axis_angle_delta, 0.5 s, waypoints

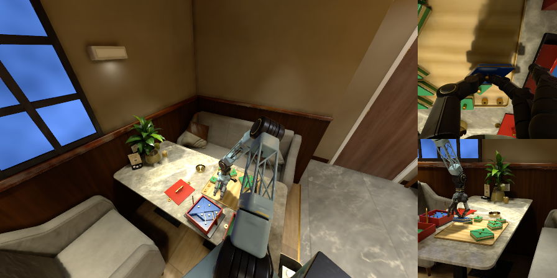R 548 -403 97, 0 0 -100, -35 94 0, 8, tips 0 -18 175, 30 95 176, 0 14 177, -30 95 176. Base. Camera 12 150 1081, 67 -50 -55, -60 -80 0

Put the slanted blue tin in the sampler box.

position: -1.7 9.4 8.9; rotation: 0.00 0.01 -1.00 30.5; gripper: 0.0; thumb: 0.0 0.8 -0.3; index: 0.0 -0.1 0.0; middle: 0.0 -1.2 -0.5; ring: 0.0 -0.1 0.0
base: 0.0 0.0 0.0
